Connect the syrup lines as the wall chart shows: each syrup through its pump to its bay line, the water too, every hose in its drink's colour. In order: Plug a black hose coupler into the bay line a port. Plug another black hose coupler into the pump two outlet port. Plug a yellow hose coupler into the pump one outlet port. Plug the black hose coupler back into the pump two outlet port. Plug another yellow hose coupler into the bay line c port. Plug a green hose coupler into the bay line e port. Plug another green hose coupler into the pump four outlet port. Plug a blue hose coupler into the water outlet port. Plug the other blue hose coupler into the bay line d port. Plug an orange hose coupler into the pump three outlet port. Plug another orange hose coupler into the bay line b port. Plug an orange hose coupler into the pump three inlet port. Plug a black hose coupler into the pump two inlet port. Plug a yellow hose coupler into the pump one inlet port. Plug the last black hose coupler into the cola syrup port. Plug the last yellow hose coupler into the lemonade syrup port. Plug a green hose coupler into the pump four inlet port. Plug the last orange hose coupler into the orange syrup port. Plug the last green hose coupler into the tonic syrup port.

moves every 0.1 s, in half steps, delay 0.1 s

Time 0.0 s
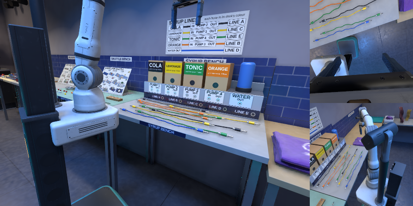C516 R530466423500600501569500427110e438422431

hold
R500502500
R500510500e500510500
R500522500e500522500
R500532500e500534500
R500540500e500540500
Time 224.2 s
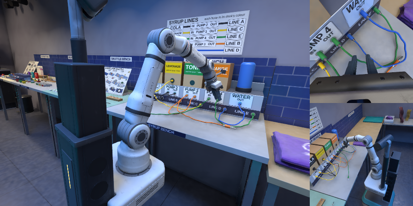C516 R603557482549587510519501402023e505480419

R503512444498538499500
R505516445498538499500
R506522443500536500500
R504526442500536500500
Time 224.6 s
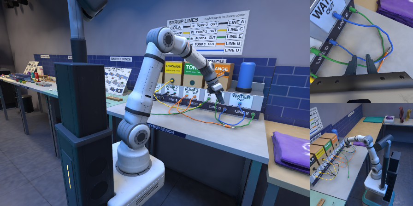C516 R604561470550587496492501400023e505480418

R503530444500536500500
R502532445500536500500
R503532444499538502500
R501532443497538501500
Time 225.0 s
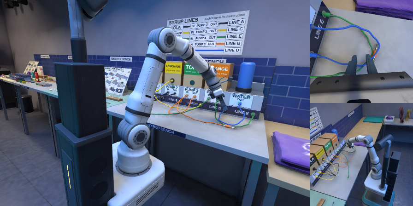C516 R605567457546587483465501406023e507481418

R501532447498534499500
R502530453500530500500
R501532466500522500500
R500532479500514500500
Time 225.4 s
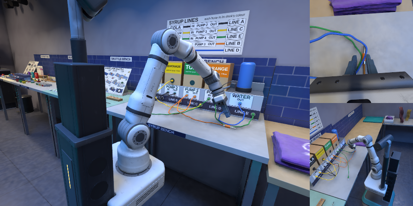C516 R605574448542587473445500416023e510482419

R499524490
R499512497
hold
hold
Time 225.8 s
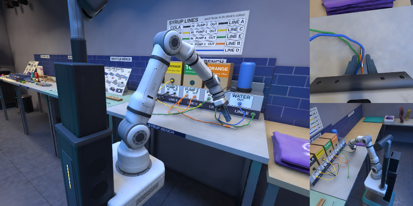C516 R605578446541587472443500418023e512482419

hold
R489500507500500500493
R477504516500498500500
R463506527
R455512534500498500500
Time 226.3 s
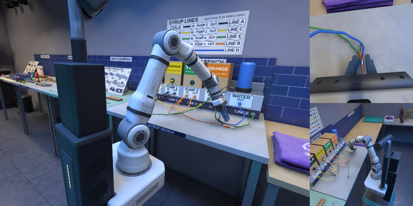C516 R602578449541587472444500417016e510482420

R462524529500498500500
R475536518500498500500
R489538507
R495530504
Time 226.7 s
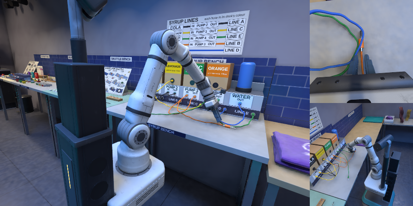C516 R595584454542587472445500417016e509482422

R500516500
hold
hold
R500500500500500500484
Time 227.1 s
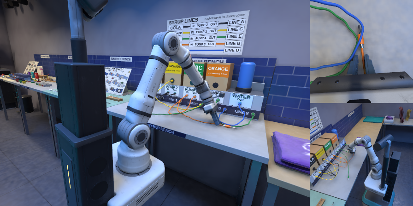C516 R595587454542587473445500417016e510483423

R500500500
hold
hold
R498498499
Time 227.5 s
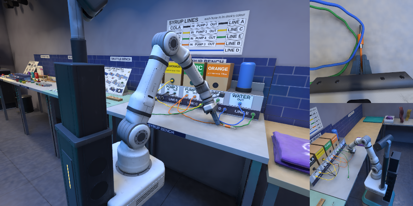C516 R595587454542587472445500417005e510483423

R488496488
R476492477
R463494464
R457498459
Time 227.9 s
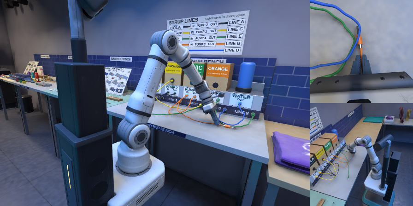C516 R591586451542587473445500417005e506481419

R462502462
R474502473500500500518
R486502487
hold
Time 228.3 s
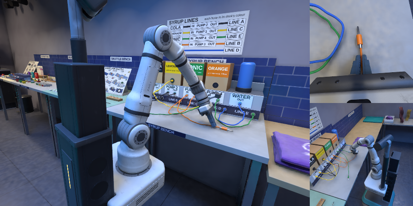C516 R584586444542587473445500416013e501478415

hold
R500498500
R500488500
R501476498
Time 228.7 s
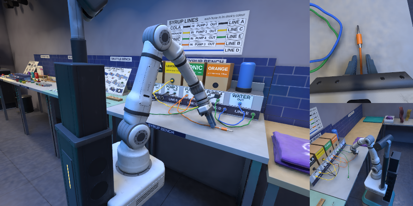C516 R584586444542587473445500416023e500478415

R514464492500498500500
R528460484500494500500
R541470478500490500500
R545484475500490500500
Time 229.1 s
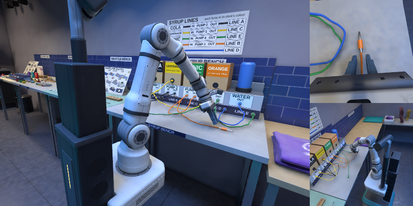C516 R588579442543587474448500415023e499478412

R540494479500492500500
R527496486500494500500
R513496494
hold
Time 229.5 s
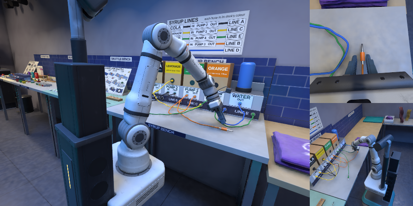C516 R596577438544587477452501412023e501478411

R500500500
hold
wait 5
R499510497500502500500
R500522496500506500500
